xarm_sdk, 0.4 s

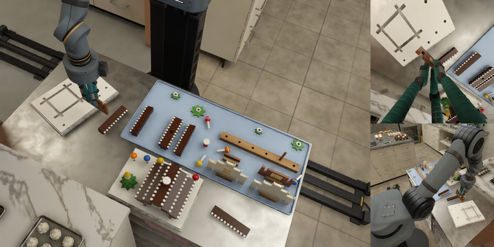R 600 -4 124, 0 1 -100, -99 17 0, 14. Base. Camera 1066 474 1008, -50 -15 -85, -41 91 8
arm.set_servo_cartesian([600.3, -3.7, 124.0, 179.9, 0.6, -99.6])
arm.set_gripper_position(94)
base.move(0.0, 0.0, 0.0)

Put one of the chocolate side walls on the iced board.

arm.set_servo_cartesian([625.6, -89.4, 121.9, 179.9, 0.5, -103.9])
arm.set_gripper_position(62)
base.move(0.0, 0.1, 0.0)
